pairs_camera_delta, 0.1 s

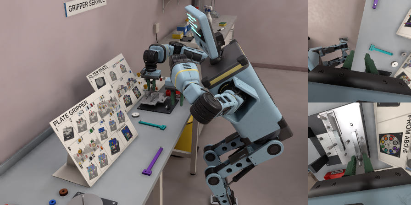R -17 -86 1868, 1 90 44, -94 -14 31, 21. L 113 2 1476, 2 90 44, -94 -13 31, 32. Base. Camera 828, -1 -90 -44

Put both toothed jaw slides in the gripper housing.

R: position x=+0 y=+0 z=+0 grip=+4 | base forward=+0 left=+0 turn_left=+0.0
